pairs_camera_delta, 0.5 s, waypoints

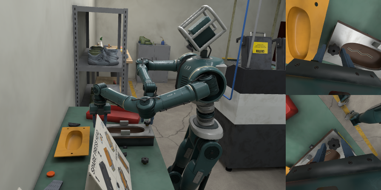R 24 154 1435, -6 95 31, 92 17 -34, 47. L -239 166 1353, -7 95 31, 95 -3 30, 47. Base. Camera 697, 6 -95 -31

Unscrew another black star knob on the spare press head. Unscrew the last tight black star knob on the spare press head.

R: position x=+1 y=+2 z=+0 rotation rx=-2.3 ry=+37.5 rz=+12.3 | L: position x=+1 y=+2 z=+1 rotation rx=-2.5 ry=+37.9 rz=+12.5 | base forward=+0 left=+0 turn_left=+0.0
